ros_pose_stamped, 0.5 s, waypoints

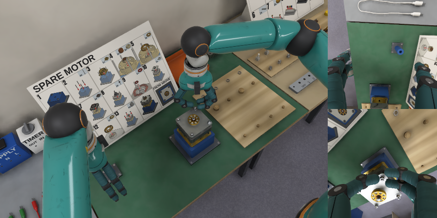R 551 -92 126, -5 9 -99, -73 -68 -3, 8, tips 0 -14 129, 12 12 130, -12 12 131. L 596 225 172, 0 0 -100, 97 -25 0, 126, tips 0 76 146, 12 -74 147, -12 -74 147. Base. Camera 277 262 778, 44 -36 -82, -75 -65 -11
right_pose: {position: {x: 0.5508, y: -0.0915, z: 0.1260}, orientation: {x: -0.917, y: 0.397, z: 0.040, w: 0.032}}
right_gripper: {position: 0.0084}
right_thumb: {thumb_x: 0.0000, thumb_y: -0.0135, thumb_z: 0.1292}
right_index: {index_x: 0.0115, index_y: 0.0117, index_z: 0.1304}
right_middle: {middle_x: -0.0115, middle_y: 0.0123, middle_z: 0.1308}
left_pose: {position: {x: 0.5960, y: 0.2249, z: 0.1718}, orientation: {x: -0.791, y: -0.611, z: 0.002, w: 0.002}}
left_gripper: {position: 0.1261}
left_thumb: {thumb_x: 0.0000, thumb_y: 0.0757, thumb_z: 0.1458}
left_index: {index_x: 0.0115, index_y: -0.0741, index_z: 0.1466}
left_middle: {middle_x: -0.0115, middle_y: -0.0739, middle_z: 0.1466}
base: {forward: 0.0000, left: 0.0000, turn_left: 0.000}

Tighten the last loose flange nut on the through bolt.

right_pose: {position: {x: 0.5518, y: -0.0917, z: 0.1260}, orientation: {x: -0.941, y: 0.335, z: 0.039, w: 0.034}}
right_gripper: {position: 0.0000}
right_thumb: {thumb_x: 0.0000, thumb_y: -0.0079, thumb_z: 0.1292}
right_index: {index_x: 0.0115, index_y: 0.0068, index_z: 0.1304}
right_middle: {middle_x: -0.0115, middle_y: 0.0067, middle_z: 0.1307}
left_pose: {position: {x: 0.5959, y: 0.2249, z: 0.1716}, orientation: {x: -0.791, y: -0.612, z: 0.002, w: 0.002}}
left_gripper: {position: 0.1258}
left_thumb: {thumb_x: 0.0000, thumb_y: 0.0756, thumb_z: 0.1459}
left_index: {index_x: 0.0115, index_y: -0.0740, index_z: 0.1467}
left_middle: {middle_x: -0.0115, middle_y: -0.0738, middle_z: 0.1467}
